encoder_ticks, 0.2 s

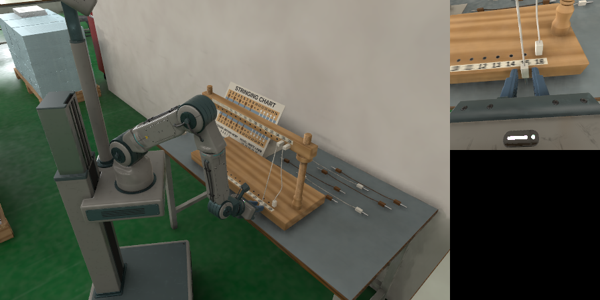R joints 35 50 -1 124 108 58 8, 540 -128 67, 73 46 -50, 53 -85 0, 24. Torso joints 475. Base. Camera 285 -1073 977, 11 83 -55, 99 -13 0
2451,2614,2039,3455,3277,2710,2135,24,475,0,0,2048

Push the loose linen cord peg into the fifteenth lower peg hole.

2447,2630,2047,3445,3292,2713,2125,24,475,0,0,2048
